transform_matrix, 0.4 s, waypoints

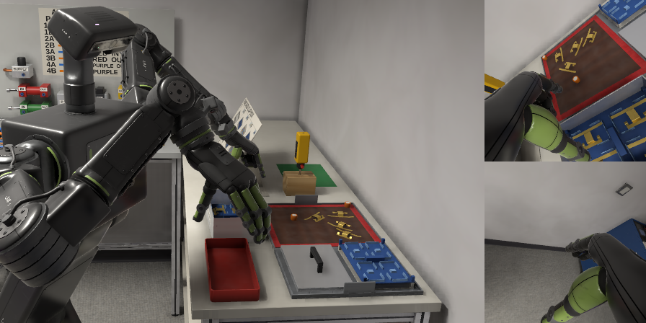R 461 -170 363, 0 0 -100, 100 0 0, 96, tips 15 -12 123, 21 106 124, 4 106 125, -13 107 122, -28 104 102. L 183 548 162, 0 0 -100, -83 -55 0, 67, tips 17 8 124, 15 -104 124, 6 -43 74, -10 -41 65, -21 -39 59. Base. Camera 794 -917 754, -37 87 -33, 91 41 5
right matrix: 0.000 1.000 -0.002 0.461 1.000 0.000 -0.001 -0.170 -0.001 -0.002 -1.000 0.363; gripper: 0.096; thumb: 0.015 -0.012 0.123; index: 0.021 0.106 0.124; middle: 0.004 0.106 0.125; ring: -0.013 0.107 0.122; little: -0.028 0.104 0.102
left matrix: 0.555 -0.832 0.001 0.183 -0.832 -0.555 -0.003 0.548 0.003 0.001 -1.000 0.162; gripper: 0.067; thumb: 0.017 0.008 0.124; index: 0.015 -0.104 0.124; middle: 0.006 -0.043 0.074; ring: -0.010 -0.041 0.065; little: -0.021 -0.039 0.059
base: 0.000 0.000 0.000

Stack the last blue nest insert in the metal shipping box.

right matrix: 0.000 1.000 -0.001 0.460 1.000 0.000 0.000 -0.170 0.000 -0.001 -1.000 0.364
left matrix: 0.555 -0.832 0.001 0.215 -0.832 -0.555 -0.003 0.541 0.003 0.001 -1.000 0.158; gripper: 0.070; thumb: 0.015 0.010 0.123; index: 0.015 -0.105 0.124; ring: -0.010 -0.041 0.066
base: 0.000 0.000 -0.001
